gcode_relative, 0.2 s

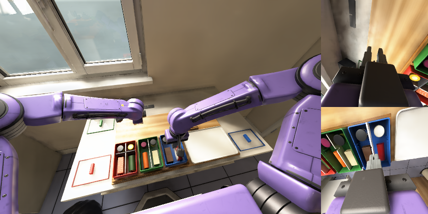R 339 -131 112, 0 0 -100, 0 -100 0, 2. L 545 30 109, 46 -1 -89, -89 1 -46, 20. Base. Camera 128 -16 636, 67 -14 -73, -21 -98 0

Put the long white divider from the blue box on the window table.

T1 G91 G1 X36.9 Y-18.2 Z6.2 A-2.2 B-1.7 C4.6 S0.0
T2 G91 G1 X-28.5 Y11.1 Z1.5 A0.3 B5.3 C0.1 S19.9
